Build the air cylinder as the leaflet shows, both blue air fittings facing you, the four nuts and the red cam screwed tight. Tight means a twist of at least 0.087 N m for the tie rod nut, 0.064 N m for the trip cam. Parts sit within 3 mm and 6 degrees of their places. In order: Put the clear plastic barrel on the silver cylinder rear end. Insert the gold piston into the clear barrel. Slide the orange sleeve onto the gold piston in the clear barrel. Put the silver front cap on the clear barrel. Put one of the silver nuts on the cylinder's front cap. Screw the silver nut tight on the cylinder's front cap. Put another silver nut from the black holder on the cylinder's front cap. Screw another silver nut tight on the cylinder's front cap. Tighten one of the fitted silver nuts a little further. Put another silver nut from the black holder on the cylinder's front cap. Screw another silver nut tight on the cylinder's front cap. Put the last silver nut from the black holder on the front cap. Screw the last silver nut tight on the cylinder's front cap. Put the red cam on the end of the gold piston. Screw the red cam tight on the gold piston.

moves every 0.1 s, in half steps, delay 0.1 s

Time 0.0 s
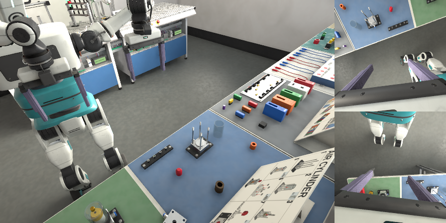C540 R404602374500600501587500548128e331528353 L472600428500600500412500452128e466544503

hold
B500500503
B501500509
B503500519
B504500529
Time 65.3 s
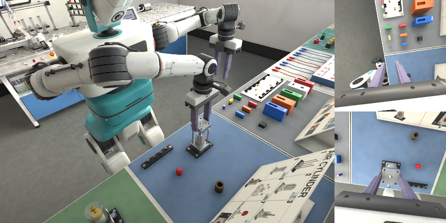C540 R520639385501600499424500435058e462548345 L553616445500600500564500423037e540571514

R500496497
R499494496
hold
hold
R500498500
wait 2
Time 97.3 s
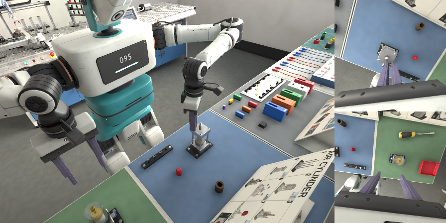C540 R431617323501600499424500435072e358554312 L516641385500600500458500409009e558567446

L500498503500614500500
L500498503500614500500
L500498503502614499500e499498496
L500498503502614499500
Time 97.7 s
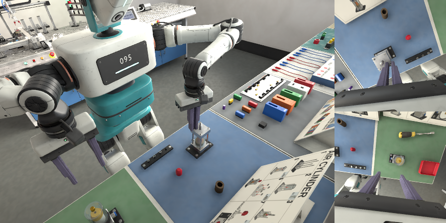C540 R431617323501600499424500435072e358554312 L515641383500600499404500474009e558567446

L500498503502610499500
L500498503500574500500
L500498503501530502500
hold
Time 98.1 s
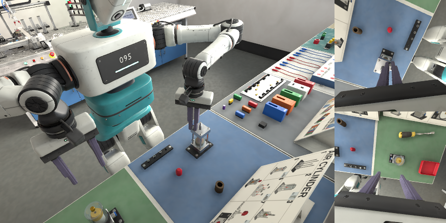C540 R431617323501600499424500435072e358553312 L513641383500600499407500538009e558568446

L500498503502500499500
hold
L500498503500500500515
L500498503500498500507
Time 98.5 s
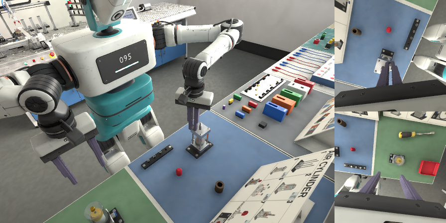C540 R431617323501600499424500435072e358553312 L513641383500600500408500539009e558568446

hold
hold
hold
hold
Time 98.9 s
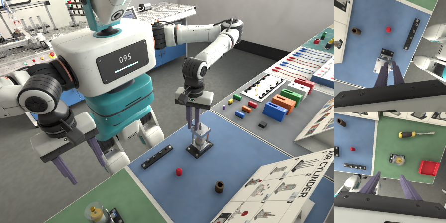C540 R431617323501600499424500435072e358553312 L513640384500600500408500539016e558568446

L502500499500496500500
L500500500500464500500
L500500500500420500500e498494497
L500500500500398500500
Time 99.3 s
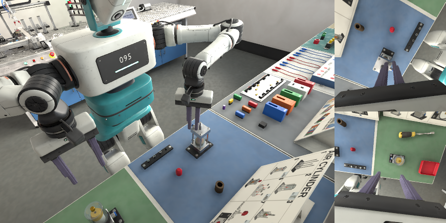C540 R431617323501600499424500435072e358553312 L514640384500600500402500520016e558568446

L500500500501392502500
L500500500501392502500
L500500500500392500500e500494500
L500500500500392500500
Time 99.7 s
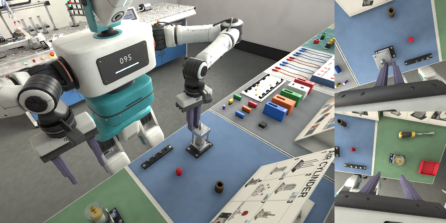C540 R431617323501600499424500435072e358554312 L515641384500600500419500442016e558567446

L500500500500392500500
L501500502500392500500
L500500500500392500500e499492498
L500500500500392500500
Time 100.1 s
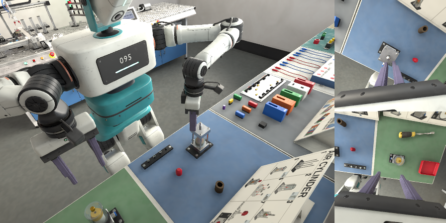C540 R431617323501600499424500435072e358554312 L516640386500600500488500401016e557567446

L500500500500394500500
L500500500500394500500
L500500500500392500500e499494498
L500500500500392500500
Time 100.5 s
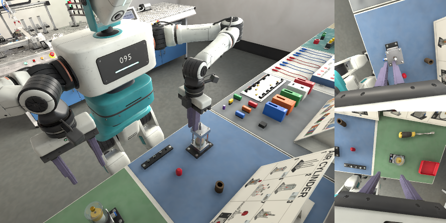C540 R431617323501600499424500435072e358554312 L515641387500600500564500423016e557566446

L500498497499392498500
L500500497499392498500
L500500500500392500500e499494498
L500500500498392501500
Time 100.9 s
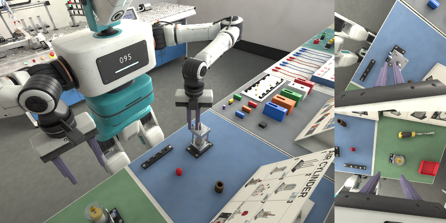C540 R431617323501600499424500435072e358554312 L513640387500600500600500495016e557565446

L500500500500392500500
L498500501500394500500
L500500500500394500500e498490501
L500500500500392500500
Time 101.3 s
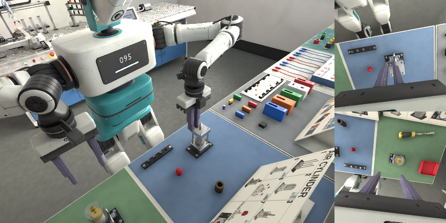C540 R431617323501600499424500435072e358554312 L512640387500600500578500562016e557564446

L500500500500392500500
L500500500500408500500
L501500502500430500500
L500500500500454500500
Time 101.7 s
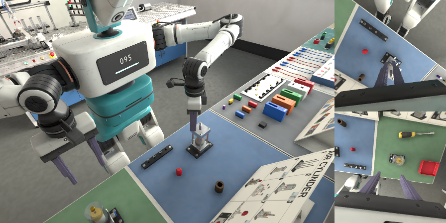C540 R431617323501600499424500435072e358554312 L512640385500600500506500600016e557563446

L500500500500472500500
L500500500500486500500
hold
hold
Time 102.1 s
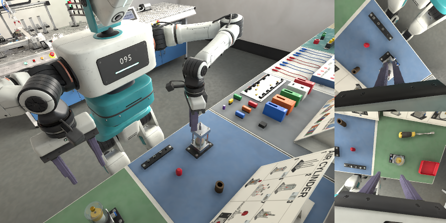C540 R431617323501600499424500435072e358554312 L512640385500600500487500599016e557563446

L500500500500500500484
hold
hold
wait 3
L500500503502518499500
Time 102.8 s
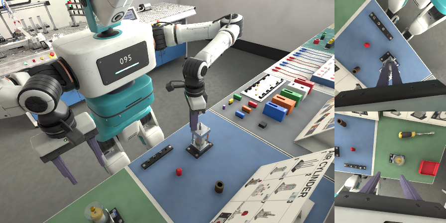C540 R431617323501600499424500435072e358554312 L512640384500600500487500599009e557563446

L500500503502564499500e499496496
L500500503501600502500
L498500504501614502500
L498500504500616500500
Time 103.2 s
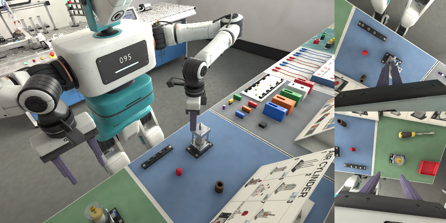C540 R431617323501600499424500435072e358554312 L512640385500600500529500596009e557563446

L498500504502616499500
L499500506502616499500e499500498
L499500506503616500500
L499500506503616500500
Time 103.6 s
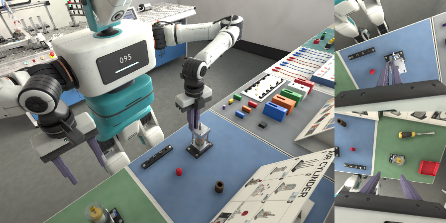C540 R431617323501600499424500435072e358554312 L512640387500600499592500539009e557564446

L500500503503616500500
L500500503500614500500e499502498
L500500503500614500500
L501500504502616499500
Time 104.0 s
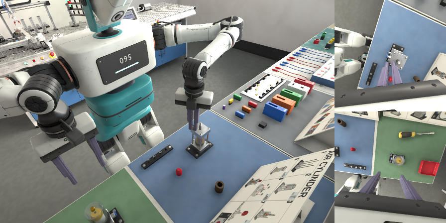C540 R431617323501600499424500435072e358554312 L514640387500600499589500455009e557565446

L501500504502616499500e499502498
L501500502502616499500
L501500502502616499500
L501500502502616499500e501496502
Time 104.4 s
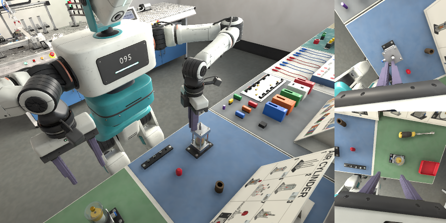C540 R431617323501600499424500435072e358554312 L515641386500600499523499403009e557566446

L501500502500614500500
L501500502502614499500
L501500502502614499500
L501500502502614499500
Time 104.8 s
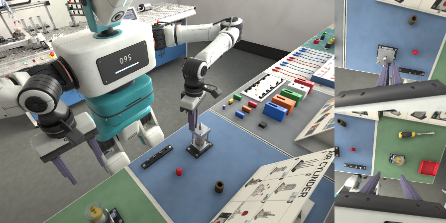C540 R431617323501600499424500435072e358554312 L515641385500600499440500420009e557566446

L501500502500614500500e499502498
L501500502500614500500
L501500502500614500500
L501498502500596500500
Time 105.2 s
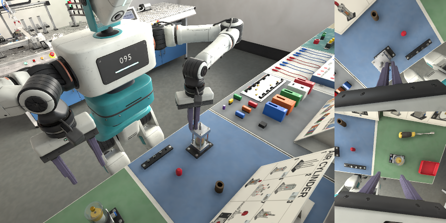C540 R431617323501600499424500435072e358554312 L514641383500600500400500495009e558567446

L501498502502552499500
hold
hold
L498498501500500500514
